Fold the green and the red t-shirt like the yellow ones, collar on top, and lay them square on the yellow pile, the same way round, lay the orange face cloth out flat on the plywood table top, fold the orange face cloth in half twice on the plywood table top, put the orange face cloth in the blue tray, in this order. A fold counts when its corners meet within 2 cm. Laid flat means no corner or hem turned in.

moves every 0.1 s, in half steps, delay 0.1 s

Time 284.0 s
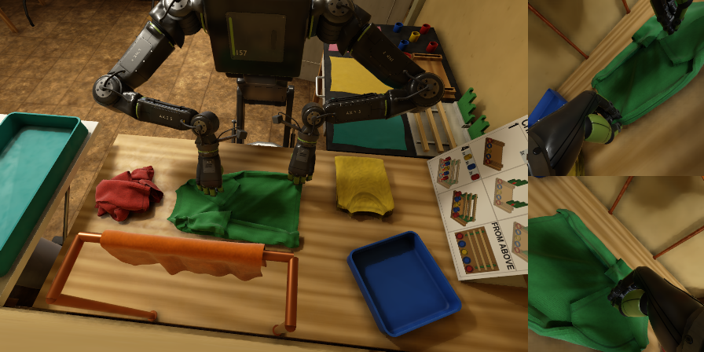C559 R465689352500600503505503400000t513549622i521552626m503550625r487551622l472553610e391635402 L527690366502600507527492596000t515455622i522442626m503445624r487450621l472448610e608624392

hold
Rt506521490i501483493
Rt505519491i499485494
Rt505518492
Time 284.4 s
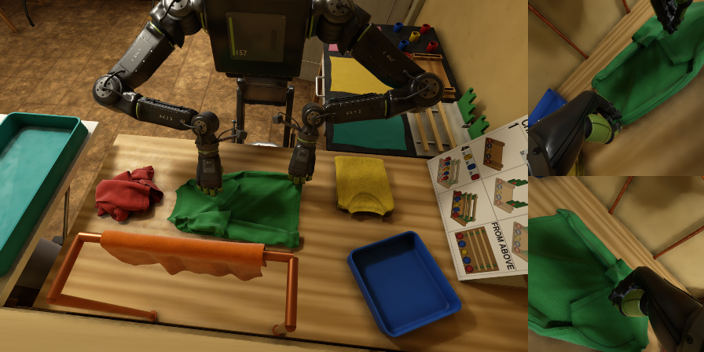C559 R465689353500600503505503400000t512548622i519553626m503551625r487551622l472553610e391635402 L527690366502600507527492596000t515455622i522442626m503445624r487450621l472448610e608624392

Rt505517492i501486494m502494497
Rt505515494i500487495m502495498
Rt504515493
Rt504517492i499486494m501494497
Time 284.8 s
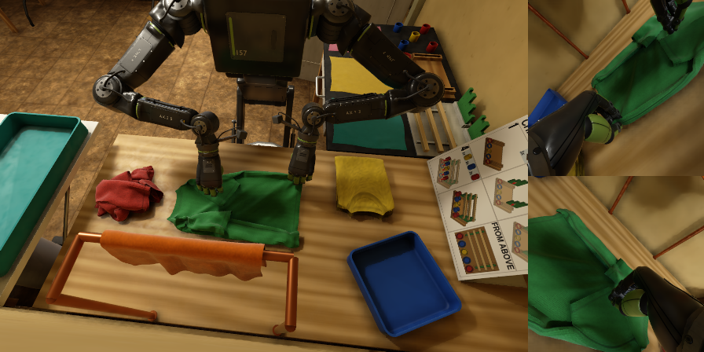C559 R465689353500600503505503400000t513549623i521553626m504551626r487551622l472553610e391635402 L527690366502600507527492596000t515455622i522442626m503445624r487450621l472448610e608624392

Rt503514494i498488495m500494497
Ri498488495
Rt504515493i498487495
Rt504514494i499488495
Rt504513494m501495497
Rt504512494i499489495
Rt504514493i498488495m501494497
Rt504519491i497486494m501493497
Rt505523488i497483493m501492496
Rt504521489i498484493
Rt504517492i498486494m500493496
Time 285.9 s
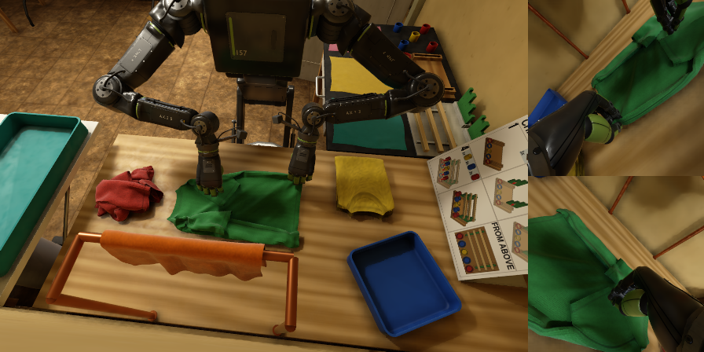C559 R465689353500600503505503400000t515551622i525548625m505552626r487551622l472553610e391635402 L527690366502600507527492596000t515455622i522442626m503445624r487450621l472448610e608624392

Rt502513494i495492497m500494497
Rt503515492i495493496m500493496
Rt503514494i497491496
Rt504511495i498492496m500494497
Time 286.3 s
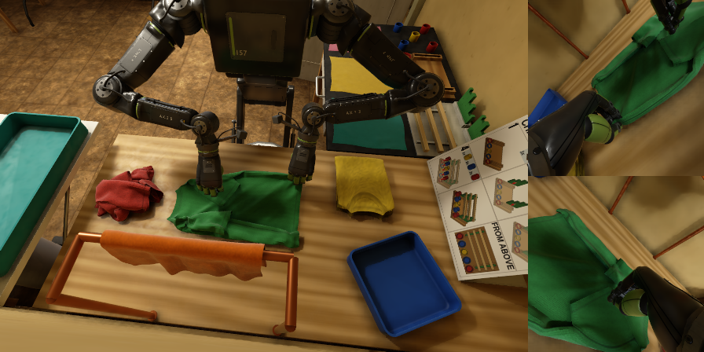C559 R465689353500600503505503400000t513551622i522548625m504552626r487551622l472553610e391635402 L527690366502600507527492596000t515455622i522442626m503445624r487450621l472448610e608624392

Rt505517492i498489495m501492496
Rt504514493i498491496
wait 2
R500500503t504508495i499495497m501496497r500503500l500503500
R501504506497500500500t503499500i499499499m500498499
R502512511494502501500t502480503i501516501m500510500r500515500l500514500
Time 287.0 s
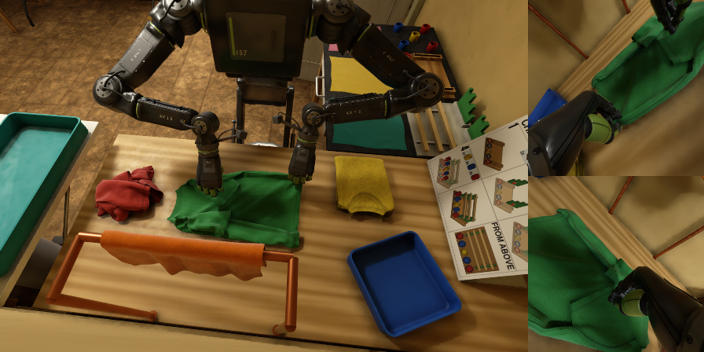C559 R465689353500600503505503400000t513551621i521549624m504553625r487553622l472555610e391635403 L527690366502600507527492596000t515455622i522442626m503445624r487450621l472448610e608624392

R503518512t503473503i501520501m500515500r500520500l500518500
R503520510i500519501m500514500r500516500l500513500
R501522508t501481502i499514501m500512500r500509499l501508499
R501520506l501505499 L499498502
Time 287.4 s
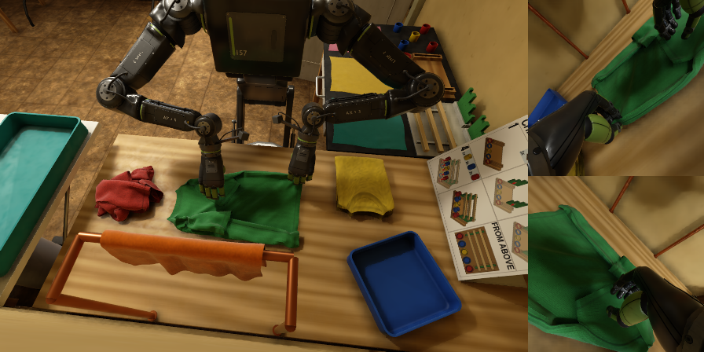C559 R466694355500600501504501400028t515525624i521569625m504568625r487571622l472571610e392638404 L527690366502600507527492596000t515455622i522442626m503445624r487450621l472448610e608624392

R500514503t500496500
Ri500501500
hold
hold
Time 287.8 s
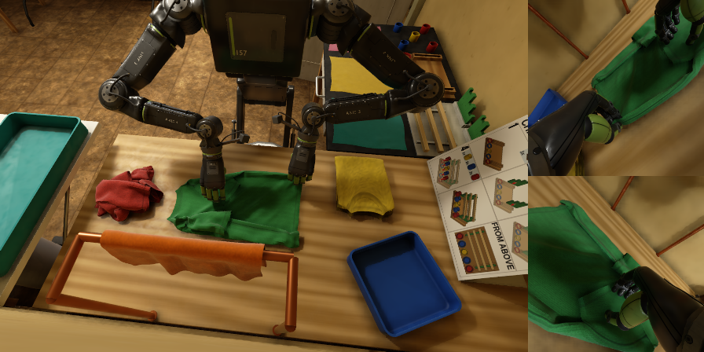C559 R466696355500600501504501400036t515521624i521572626m504572625r487572621l473575609e392639404 L527690366502600507527492596000t515455622i522442626m503445624r487450621l472448610e608624392

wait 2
R499500502
R499502502
R499502502
R499502502
R500502503
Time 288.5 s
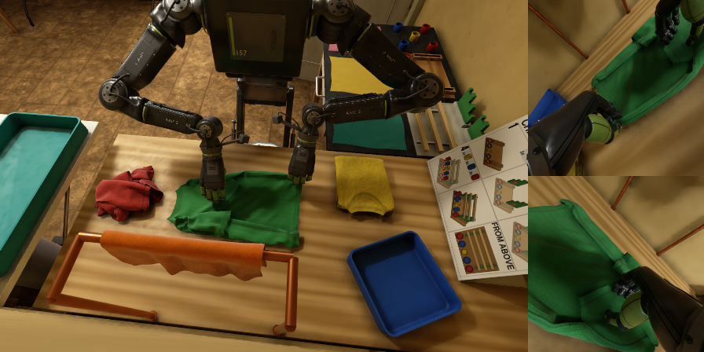C559 R466697355500600501504501400036t515521624i521572626m504572625r487572621l473575609e392640405 L527690366502600507527492596000t515455622i522442626m503445624r487450621l472448610e608624392

R500502503t500503500i500498500m500498500r500498500l500498500
R499502502t500505499i500496499r500494500l500493500
R499502502t500510498i500493498m500497499
Rt501513497i500492498m500496499r500495500l500495500
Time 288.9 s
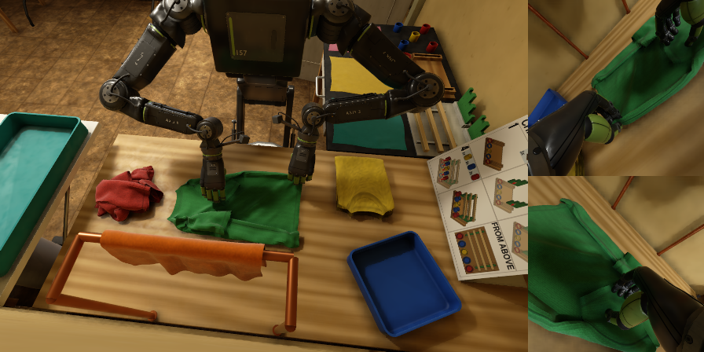C559 R466698355500600501504501400029t515526623i521569625m504570625r487568621l473569609e392640405 L527690366502600507527492596000t515455622i522442626m503445624r487450621l472448610e608624392

R500502503t501509498i500495499m500497499
Rt500503500i500498500r500498500l500498500
Rt500498501m500499500r500498500l500498500
Rt499496502i500501501r500498500l500498500
Rt499496501r500498500l500498500
R499502502m500499501r500498500l500498500
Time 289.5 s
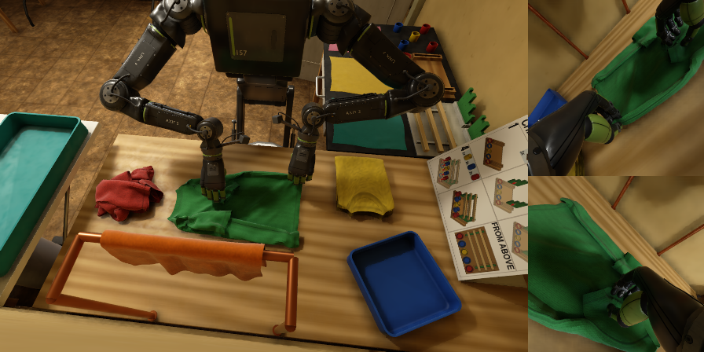C559 R466698355500600501504501400021t515531623i521564625m504568624r487563621l472565609e393640405 L527690366502600507527492596000t515455622i522442626m503445624r487450621l472448610e608624392

Rl500498500
Rt500498501l500500501
Rt500499501i500501501m500498501r500503500l500503500
R500500503t500503500i500499500m500499500r500500501l500499500
Rt501510497i500496499m500497499r500498500
Rt501513496i500494498m500496498l500497500
Rt501511497l500498500
